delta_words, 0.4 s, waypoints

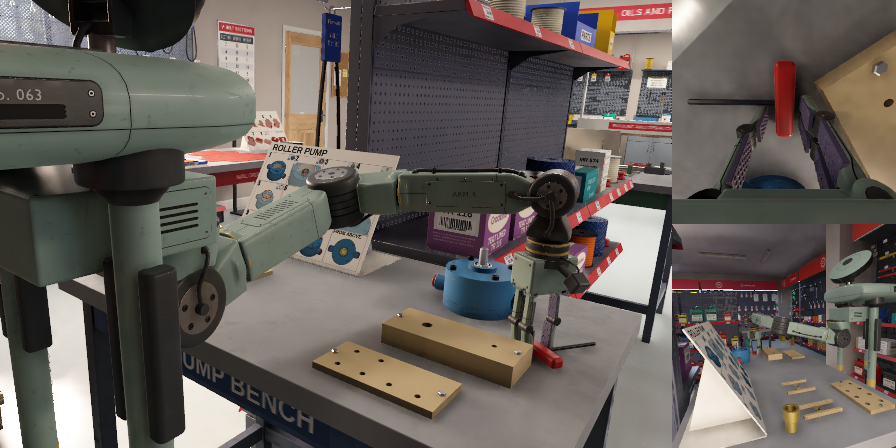R 339 378 789, 0 100 0, -95 1 -31, 38. Base. Camera 399, 1 24 97, 100 -3 0

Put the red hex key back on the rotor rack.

R tipaway 0 close 38
